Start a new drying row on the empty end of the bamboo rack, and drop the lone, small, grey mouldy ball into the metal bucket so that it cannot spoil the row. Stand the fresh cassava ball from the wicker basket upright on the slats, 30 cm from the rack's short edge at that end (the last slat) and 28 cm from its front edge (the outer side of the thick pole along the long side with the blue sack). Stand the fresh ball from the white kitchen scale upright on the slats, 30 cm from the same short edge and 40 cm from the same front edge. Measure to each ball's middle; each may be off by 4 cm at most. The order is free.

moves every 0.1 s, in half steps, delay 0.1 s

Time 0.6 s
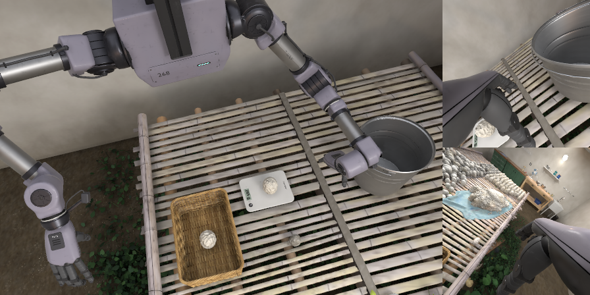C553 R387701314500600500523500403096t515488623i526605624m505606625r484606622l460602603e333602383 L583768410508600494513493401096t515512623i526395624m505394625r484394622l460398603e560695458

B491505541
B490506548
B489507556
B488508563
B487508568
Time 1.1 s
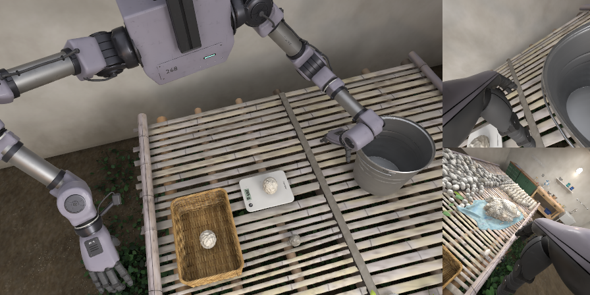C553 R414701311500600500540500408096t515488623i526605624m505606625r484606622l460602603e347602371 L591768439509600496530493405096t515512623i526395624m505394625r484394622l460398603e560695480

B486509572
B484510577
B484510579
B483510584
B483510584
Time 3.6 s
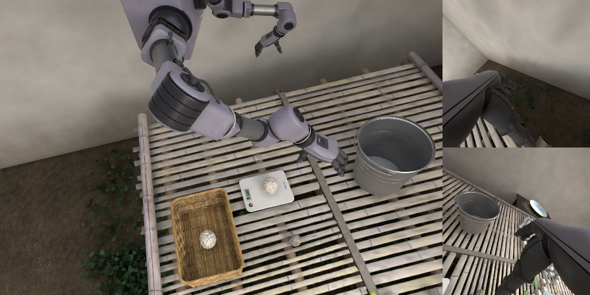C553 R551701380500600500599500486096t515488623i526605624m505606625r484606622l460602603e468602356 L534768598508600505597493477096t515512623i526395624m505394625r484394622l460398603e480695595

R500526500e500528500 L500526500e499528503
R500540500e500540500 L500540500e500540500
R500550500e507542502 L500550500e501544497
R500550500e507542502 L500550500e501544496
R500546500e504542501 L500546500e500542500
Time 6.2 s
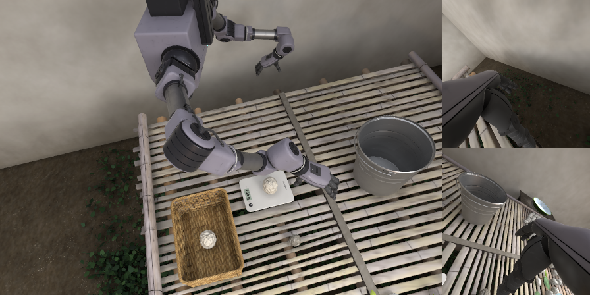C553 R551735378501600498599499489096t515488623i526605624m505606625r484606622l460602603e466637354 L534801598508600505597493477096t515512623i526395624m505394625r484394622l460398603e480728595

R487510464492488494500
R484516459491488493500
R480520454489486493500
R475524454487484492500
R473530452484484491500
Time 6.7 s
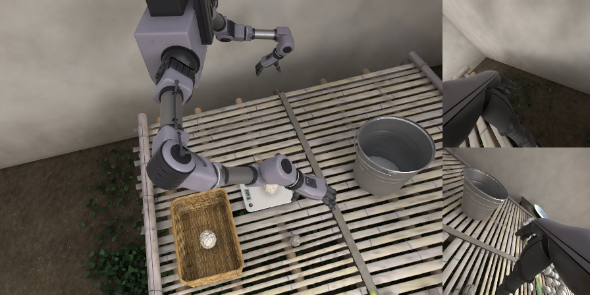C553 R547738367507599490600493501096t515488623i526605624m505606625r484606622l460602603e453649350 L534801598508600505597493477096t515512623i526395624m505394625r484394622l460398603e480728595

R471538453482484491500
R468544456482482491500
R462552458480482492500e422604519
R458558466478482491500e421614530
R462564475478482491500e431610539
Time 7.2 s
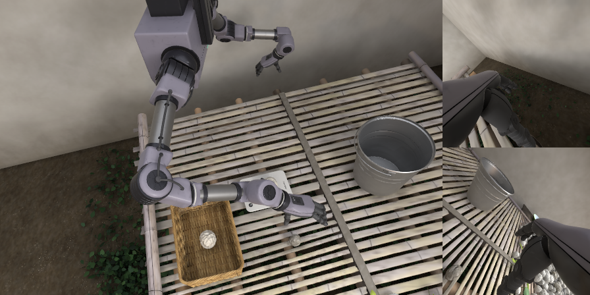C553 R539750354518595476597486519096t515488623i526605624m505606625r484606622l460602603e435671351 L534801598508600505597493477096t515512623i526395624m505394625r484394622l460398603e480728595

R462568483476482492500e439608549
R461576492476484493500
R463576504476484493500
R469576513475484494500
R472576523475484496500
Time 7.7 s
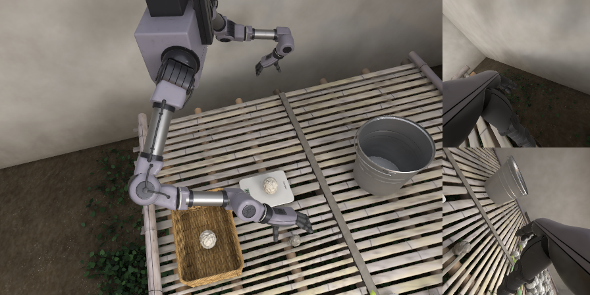C553 R529769352530587460592486537096t515488623i526605624m505606625r484606622l460602603e418700365 L534801598508600505597493477096t515512623i526395624m505394625r484394622l460398603e479728595

R476576534478486497500
R481574543478486497500
R487566547480486497500
R490560550480488498500
R495552553483488500500
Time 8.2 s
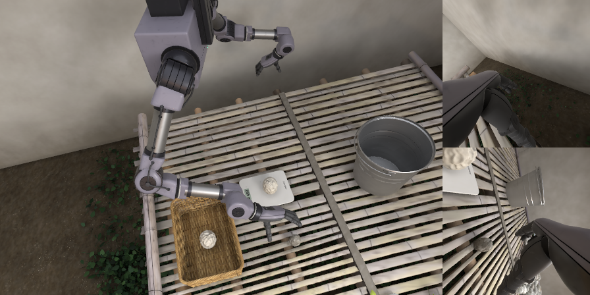C553 R524787361538576448586492551096t515488623i526605624m505606625r484606622l460602603e412722388 L534801598508600505597493477096t515512623i526395624m505394625r484394622l460398603e479728595

R499546551485490499500
R500540549487490498500
R501532544489492500500
R503524539491494499500
R503518533494494500500
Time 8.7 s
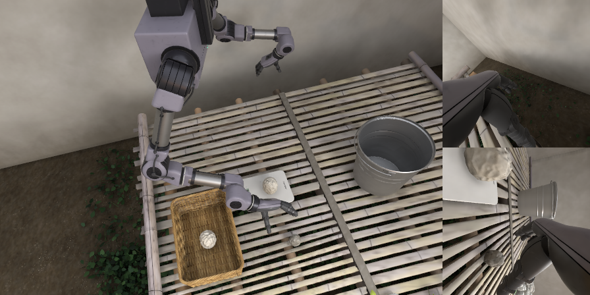C553 R524798374543569442581498559096t515488623i526605624m505606625r484606622l460602603e413733407 L534801598508600505597493477096t515512623i526395624m505394625r484394622l460398603e479728595

R502514523496496499500
R502508512
hold
R500500500
hold
hold
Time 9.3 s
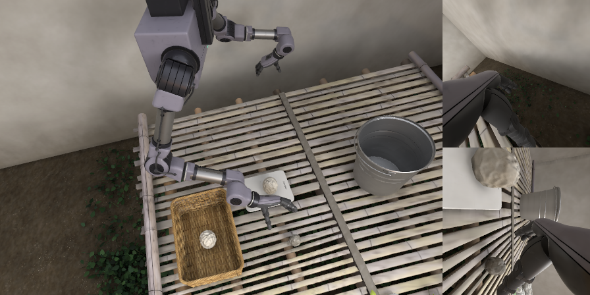C553 R525800378545567441580499560096t515488623i526605624m505606625r484606622l460602603e414735413 L534801598508600505597493477096t515512623i526395624m505394625r484394622l460398603e479728595

R516522484499498503500t500501501i500499501m500498500r500498500l500499501
R530546466t500505501i500495501m500495500r500495500l501496502
R541554454501498502500t500508501i499492501m500492500r501492500l501494503
R537552453t500507501i500496500m500495500r500495500l501494503
R530546458500500500500t500506500i500501499m500495500r500495500
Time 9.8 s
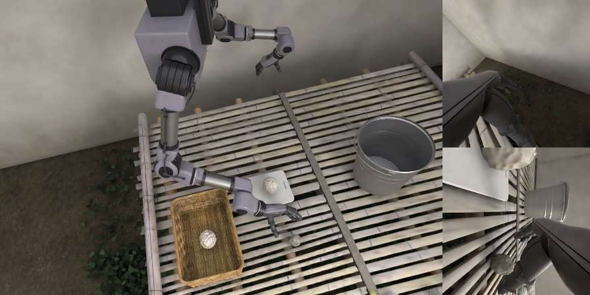C553 R531809371545567442579501562088t515494624i525596627m505600625r484600622l461597606e423738410 L534801598508600505597493477096t515512623i526395624m505394625r484394622l460398603e479728595

R526542465t500503500i500504498m500496500r500496500l500499501
R522534473i500505498l500499500
R515524478500500500500
R508512487
R501506497500500500500t500505501i501507498m500499500
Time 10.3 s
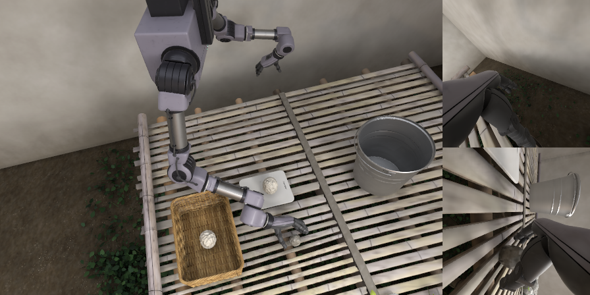C553 R537818363545567441579500561082t515498624i525595627m505596625r485595622l463591608e436739405 L534801598508600505597493477096t515512623i526395624m505394625r484394622l460398603e479728595

R501502502t499500500i501508498
Rt500499500i500504498
hold
Ri500498499m500501500
Rt500503500i500496500m500497500r500497500l500501500
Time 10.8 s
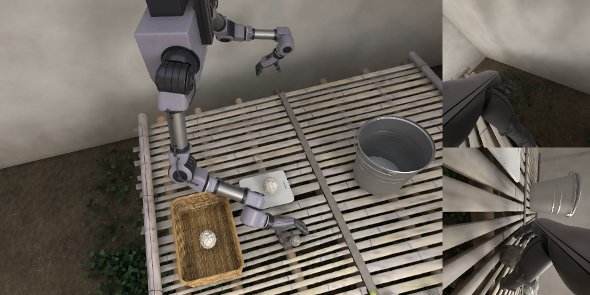C553 R537818363545567441579500561083t515499625i525599626m505595625r485595622l463591608e437739405 L534801598508600505597493477096t515512623i526395624m505394625r484394622l460398603e479728595

Rt500507500i499493500m500493500r501493500l501498501
Rt500510500i499490500m500490500r501490500l501494501
Rt500511500i499489500m500489500r501489500l502491501
Rt500511500i499489500m500489500r501489500l502490500
Rt500510500i499489500m500489500r501489500l502490500
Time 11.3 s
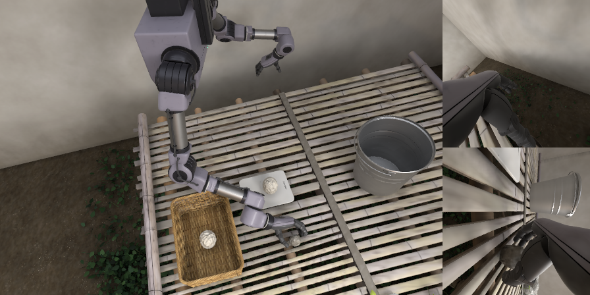C553 R537818363545567441579500561060t515510625i524586626m505584625r486584622l464583610e437739405 L534801598508600505597493477096t515512623i526395624m505394625r484394622l460398603e479728595

Rt500510500i499489500m500489500r501489500l502490500
Rt500509500i499489500m500489500r501489500l502490500
Rt500497500i499489500m500501500r501489500l502490500
Rt500500499i500495500m500498499r500496500l501497500
Rt500508498i500499499m500498498
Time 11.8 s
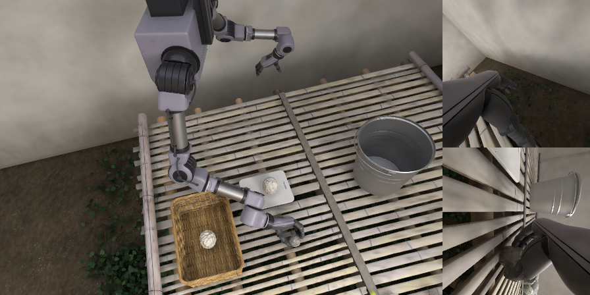C553 R537818363545567441579500561044t515514625i523572626m505575626r487567622l468568610e437739405 L534801598508600505597493477096t515512623i526395624m505394625r484394622l460398603e479728595

Rt501517498i500499499m500495499r500502500
Rt501518497i500496498
Ri500493499m500494499
Rt501515498i499491499m500492499r500499500l500499500
Rt501514498m500492498
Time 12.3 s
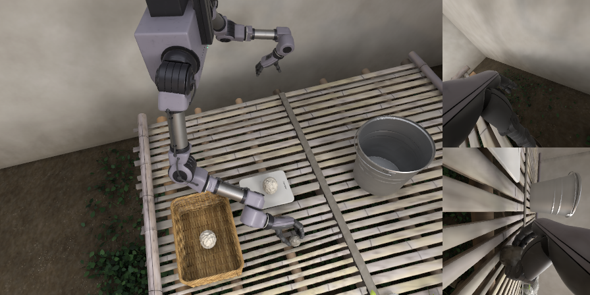C553 R537818363545567441579500561042t515518624i523574625m505575626r487568622l467569610e437739405 L534801598508600505597493477096t515512623i526395624m505394625r484394622l460398603e479728595

R500492500
R502480499500496500500
R507464502501494497500
R511450502501492497500
R515440505502490499500
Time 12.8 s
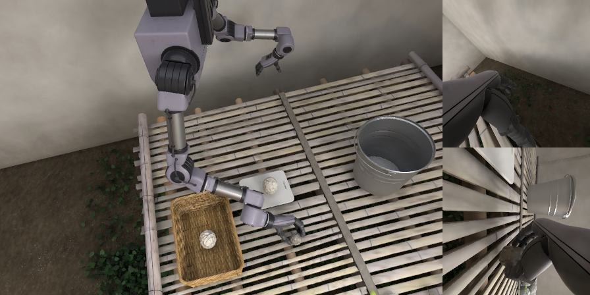C553 R538813363548567443577499564042t515517624i523573626m505575626r487567622l468568610e435738404 L534801598508600505597493477096t515512623i526395624m505394625r484394622l460398603e479728595

R518432509500488500500
R515446505499492498500
R508472504
R503492501500498500500
hold
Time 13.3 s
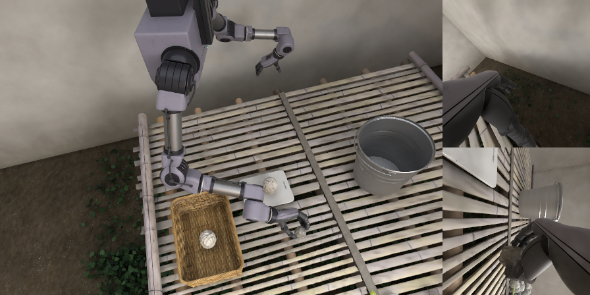C553 R541801365552567446573499568042t515517624i523573626m505574626r487567622l468568610e430735400 L534801598508600505597493477096t515512623i526395624m505394625r484394622l460398603e480728595

hold
R513464508500494500500
R527428518500490500500
R540404524497488499500
R544404529497488499500
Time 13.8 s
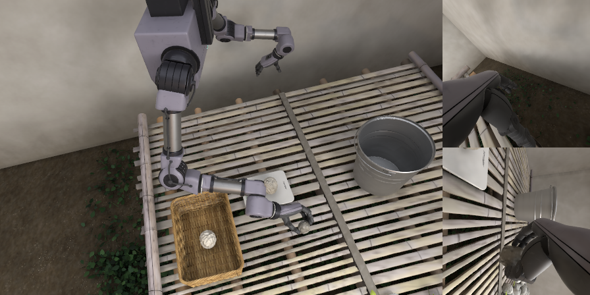C553 R545791367554567449569499572042t515517624i523573626m505574626r487567622l468568610e430734397 L534801598508600505597493477096t515512623i526395624m505394625r484394622l460398603e479728595

R550402535497488499500
R554404538497490499500
R557408542499492496500
R559414543499494496500
R565418547499494496500
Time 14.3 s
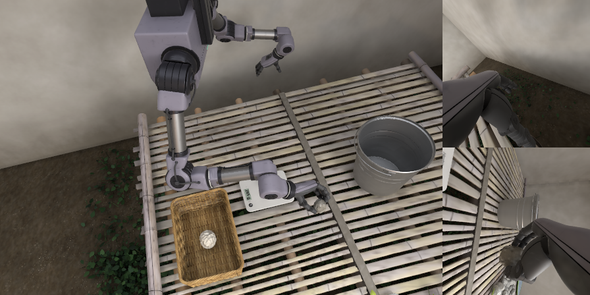C553 R559766377560564452562500578042t515517624i523573626m505574626r487567622l468568610e436735396 L534801598508600505597493477096t515512623i526395624m505394625r484394622l460398603e479728595

R568424548501492496500
R574430553501490496500
R577438551501490496500
R582446554502490495500t502515497i499493498
R586454557503490497500
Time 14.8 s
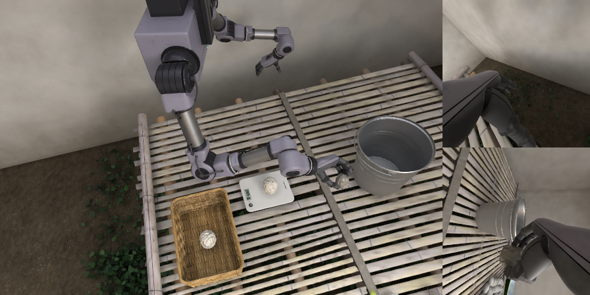C553 R579747391566562457556498583041t515517624i523573626m505574626r487567622l468568610e458739407 L534801598508600505597493477096t515512623i526395624m505394625r484394622l460398603e479728595

R588464558501488497500
R591474561501486497500
R593486561501486497500
R594494562500486500500
R593506561500486500500
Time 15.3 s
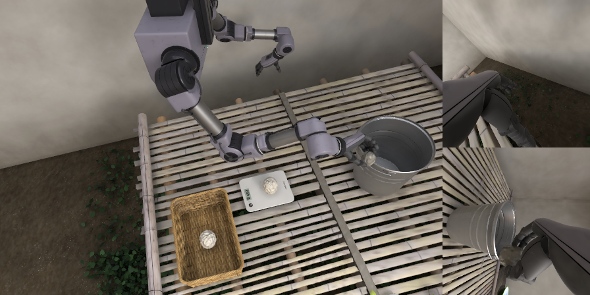C553 R603740407571561466546495589041t516517624i523573625m505574626r487567622l468568610e484735422 L534801598508600505597493477096t515512623i526395624m505394625r484394622l460398603e479728595

R593516561500486500500
R591526561498486501500
R584532559498488501500
R576540560498490501500
R563542554498492501500
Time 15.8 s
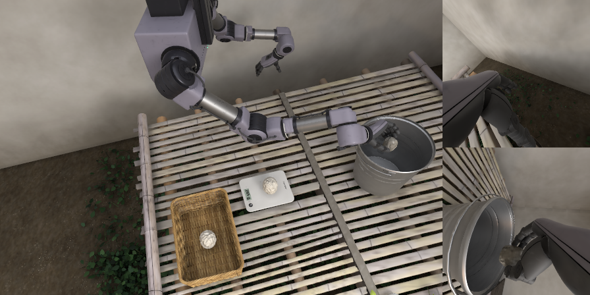C553 R627746424574562475535497594041t516517624i523573625m505574626r487567622l468568610e506721432 L534801598508600505597493477096t515512623i526395624m505394625r484394622l460398603e479728595

R551542550496496501500
R537534540496498499500
R519522523
R506510504
hold
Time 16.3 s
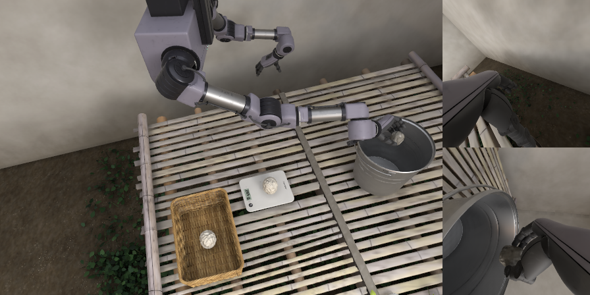C553 R638754434575561476531500595041t516517624i523573625m505574626r487567622l468568610e518707436 L534801598508600505597493477096t515512623i526395624m505394625r484394622l460398603e479728595

R499500498
hold
hold
Rt500511498i500494499m500494498
Rt500504500i500498500m500498500
Rt500499500i500501500m500501500
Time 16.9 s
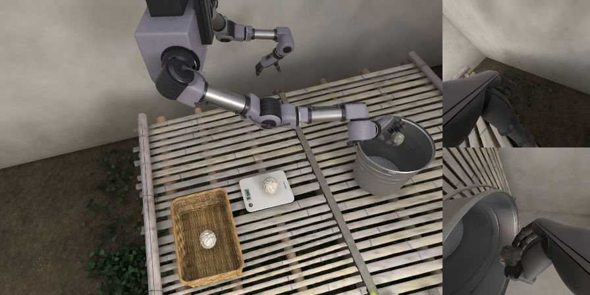C553 R637754434575561475531499595042t516517624i523573625m505574625r487567622l468568610e518707436 L534801598508600505597493477096t515512623i526395624m505394625r484394622l460398603e479728595

Rr500501500l500501500
Ri500501500m500501500r500502500l500502500
Rt500499500i500501500m500501500
Rt500497500i500503500m500503500r500504500l499504500
Rt500494500i501507500m500507500r499508500l498508500
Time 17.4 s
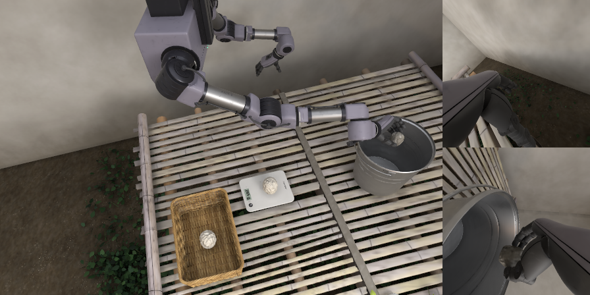C553 R637754434575561475531499595045t516515624i523575625m505576626r487568622l467569610e518707436 L534801598508600505597493477096t515512623i526395624m505394625r484394622l460398603e479728595

Rt500492500i501510500m500509500r499511500l497514500
Rt500492500i501510500m500510500r499513500l497513500
Rr499513500
Rt500498500
hold
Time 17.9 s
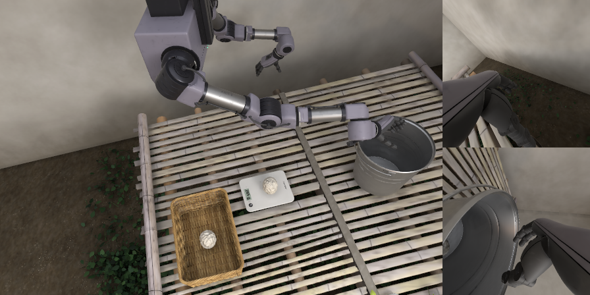C553 R637754434575561475531499595066t515506624i524587625m505588626r486584622l464585610e518707436 L534801598508600505597493477096t515512623i526395624m505394625r484394622l460398603e479728595

Ri500501500
hold
hold
hold
hold
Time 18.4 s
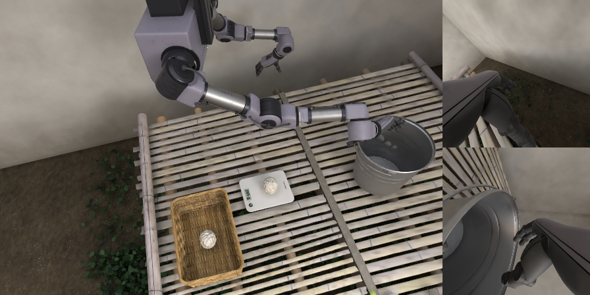C553 R637754434575561475531499595068t515505624i524588625m505589626r486588622l464586610e518707436 L534801598508600505597493477096t515512623i526395624m505394625r484394622l460398603e479728595

R501500502
hold
hold
hold
R482488504501498502500t500497500i500503500m500503499r500503500l499502500
R465476508t500493500i501507500m500506499r499507500l499505499
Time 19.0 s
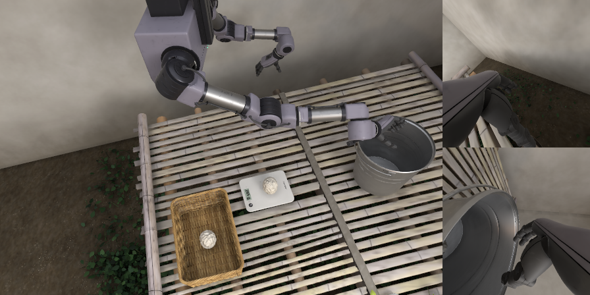C553 R638754434575561475531499595068t515505624i524588625m505589626r486588622l464586610e518707436 L534801598508600505597493477096t515512623i526395624m505394625r484394622l460398603e479728595

R443476507502498499500t500490500i501510500m500509500r499510500l498509497
R429476504t500489500i501509500m500511500r499510500l498509496
R416484496504500501500t500491499i501508499m500509500r499508500l498508497
R406490491506500500500i500505500l499506497
R397500485506498500500
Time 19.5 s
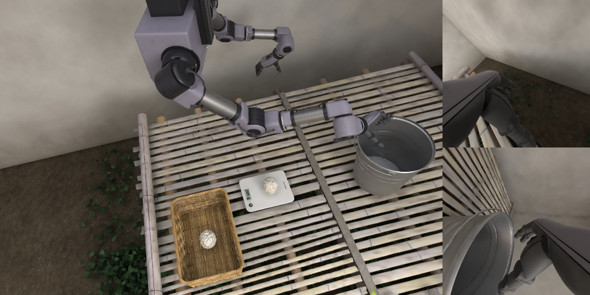C553 R622748436575562478530497595093t515492624i525600625m505601625r484601622l462595607e503724440 L534801598508600505597493477096t515512623i526395624m505394625r484394622l460398603e480728595

R394506482506496500500
R402524479
R409542475501498502500
R417562474498500505500
R426572471496500506500
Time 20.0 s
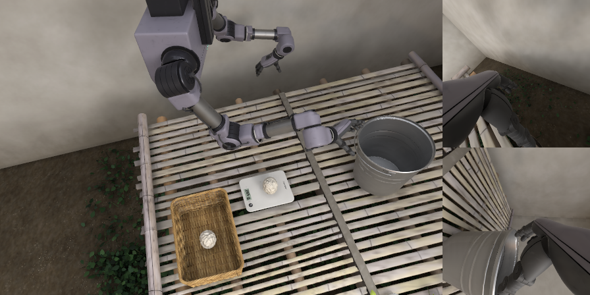C553 R596752431576563482528494596096t515490623i526603625m505603625r484603622l461600604e479738437 L534801598508600505597493477096t515512623i526395624m505394625r484394622l460398603e480728595

R432576469495502504500
R432572469494504502500
R436562474494504502500
R444550479497502503500
R466528488
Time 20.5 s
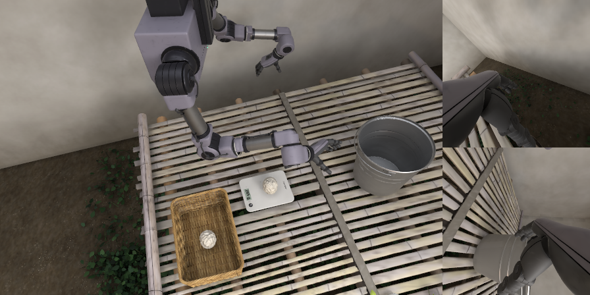C553 R577771423573564477531499595096t515490623i526603625m505603625r484603622l461600604e459744432 L534801598508600505597493477096t515512623i526395624m505394625r484394622l460398603e480728595

R488512496498500501500
hold
hold
hold
hold
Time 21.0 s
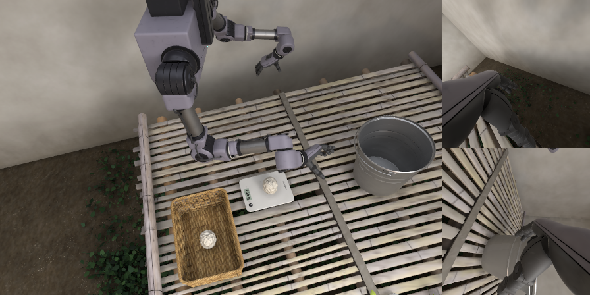C553 R572774421573564476531500595096t515490623i526603625m505603625r484603622l461600604e455744430 L534801598508600505597493477096t515512623i526395624m505394625r484394622l460398603e480728595

B498502499
B491507492
B481515482
B471523472
B463530464
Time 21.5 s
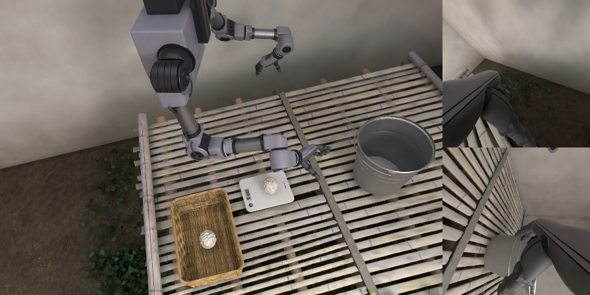C553 R566774422572564474534500594096t515490623i526603625m505603625r484603622l461600604e450744434 L533801600508600505596493473096t515512623i526395624m505394625r484394622l460398603e479728597

B457535458
B452540452
B450542449
B450542449
B451541451
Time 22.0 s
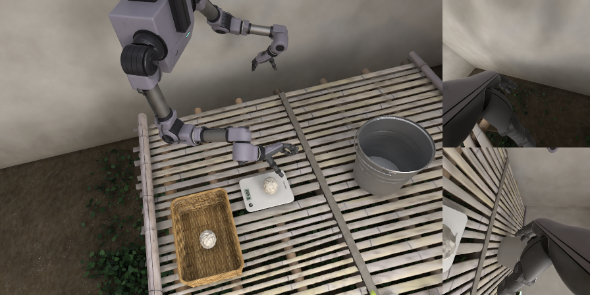C553 R532774426566565462549500587096t515490623i526603625m505603625r484603622l461600604e422744456 L529801608509600504590494458096t515512623i526395624m505394625r484394622l460398603e476728613

B455537456
B462531462
B469526468
B478518477
B487510487
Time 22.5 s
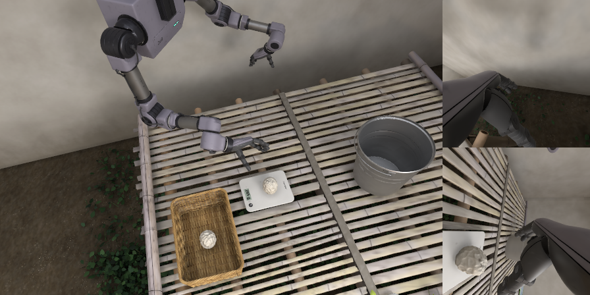C553 R505774435561565454560500580096t515490623i526603625m505603625r484603622l461600604e397744481 L527801614509600502584494446096t515512623i526395624m505394625r484394622l460398603e475728628

hold
hold
hold
R500500500
hold
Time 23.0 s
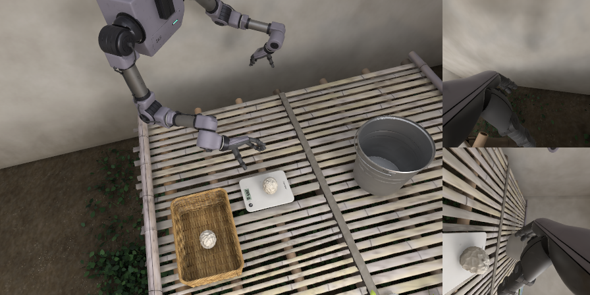C553 R502774436560564452562500578096t515490623i526603625m505603625r484603622l461600604e394744485 L527801615509600502583493444096t515512623i526395624m505394625r484394622l460398603e475728630

hold
R495528504
R491556510
R489572510
R493570505
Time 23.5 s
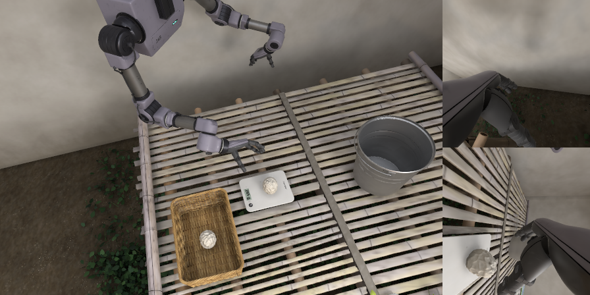C553 R501780436560565452562500578096t515490623i526603625m505603625r484603622l461600604e393744486 L527801615509600502583493444096t515512623i526395624m505394625r484394622l460398603e475728630

R503564497
R512550492
R510528492
hold
hold
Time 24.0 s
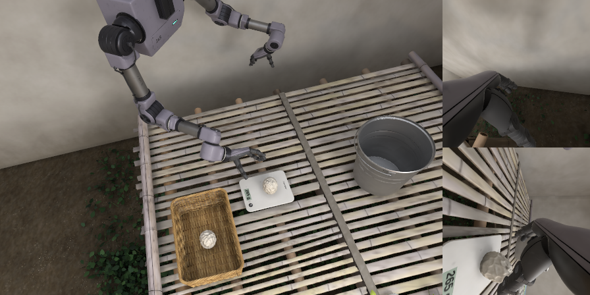C553 R502794436560564452562500578096t515490623i526603625m505603625r484603622l461600604e395744485 L527801615509600502583493444096t515512623i526395624m505394625r484394622l460398603e475728630

hold
hold
hold
R500500500
R501500497
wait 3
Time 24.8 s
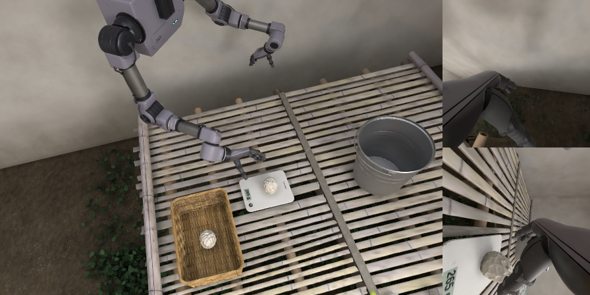C553 R502794435560564452562500578096t515490623i526603625m505603625r484603622l461600604e396744484 L527801615509600502583493444096t515512623i526395624m505394625r484394622l460398603e475728630

R519522487
R538544474501500497500
R551552465
R548552466
R544548468
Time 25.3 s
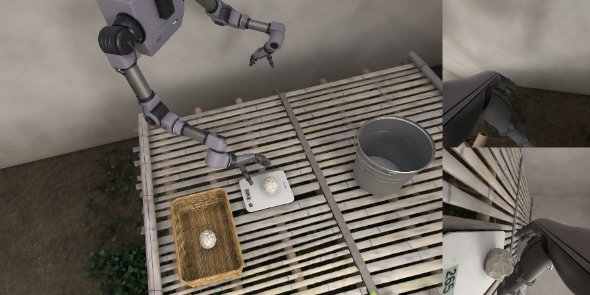C553 R508802431560564452562499578096t515490623i526603625m505603625r484603622l461600604e404742479 L527801615509600502583493444096t515512623i526395624m505394625r484394622l460398603e475728630

R536540470
R527530476
R519522483
R510512492
R504504499
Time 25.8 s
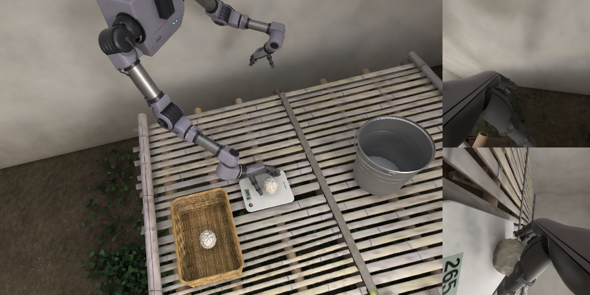C553 R517812424560564452562499578096t515490623i526603625m505603625r484603622l461600604e420735468 L527801615509600502583493444096t515512623i526395624m505394625r484394622l460398603e475728631

hold
hold
Rt500505501i500498500m500498500r500499500l500501500
R500500500t500509501i500495500m500494500r500496500l500499501
Rt500512501i499492500m500491500r501493500l501496502
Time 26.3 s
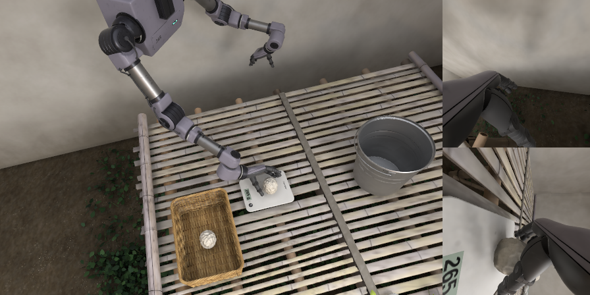C553 R518812424560564452562499578094t515492624i526602625m505602625r484602622l461601604e421734467 L527801615509600502583493444096t515512623i526395624m505394625r484394622l460398603e475728630

Rt500512500i499491500m500489500r501490500l502493504
R500500500500502500500t500511500i499490500m500489500r501489500l502492503
Rt500511500i499490500m500489500r501489500l502492503
Rt500511500i499489500m500489500r501490500l502493502
Rt500502500i500499500m500500501r500494500l501494500
